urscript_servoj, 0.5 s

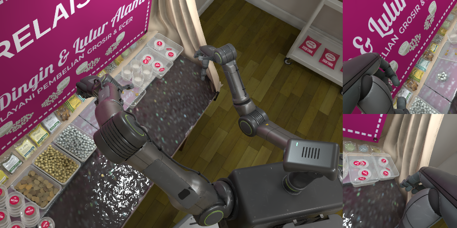R joints 62 -11 75 -10 -98 26, 787 41 963, -1 9 -100, 100 -5 -2, 114, tips 18 -13 147, 25 124 148, 5 125 149, -15 125 145, -33 123 122. L joints -23 142 109 93 -28 57, 572 570 1089, -5 11 -99, -96 -30 1, 14, tips 20 -33 128, 21 -77 130, 8 -52 88, -12 -48 79, -25 -46 71. Torso joints 659. Camera -241 645 2327, 48 -25 -84, -22 -96 16
servoj([1.0817, -0.1988, 1.3069, -0.1804, -1.7073, 0.4481]) # right
rq_move(0) # right
set_thumb([0.018, -0.013, 0.147]) # right
set_index([0.025, 0.124, 0.148]) # right
set_middle([0.005, 0.125, 0.149]) # right
set_ring([-0.015, 0.125, 0.145]) # right
set_little([-0.033, 0.123, 0.122]) # right
servoj([-0.3964, 2.4813, 1.9032, 1.6157, -0.4958, 0.9874]) # left
rq_move(223) # left
set_thumb([0.020, -0.033, 0.128]) # left
set_index([0.021, -0.077, 0.130]) # left
set_middle([0.008, -0.052, 0.088]) # left
set_ring([-0.012, -0.048, 0.079]) # left
set_little([-0.025, -0.046, 0.071]) # left
set_torso([0.659])

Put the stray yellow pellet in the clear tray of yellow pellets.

servoj([1.0819, -0.1981, 1.3072, -0.1787, -1.7085, 0.4481]) # right
servoj([-0.6784, 2.4336, 1.9884, 0.8031, -0.3992, 1.7629]) # left
rq_move(236) # left
set_thumb([0.021, -0.038, 0.126]) # left
set_index([0.022, -0.072, 0.128]) # left
set_middle([0.008, -0.052, 0.086]) # left
set_ring([-0.012, -0.048, 0.076]) # left
set_little([-0.025, -0.046, 0.069]) # left
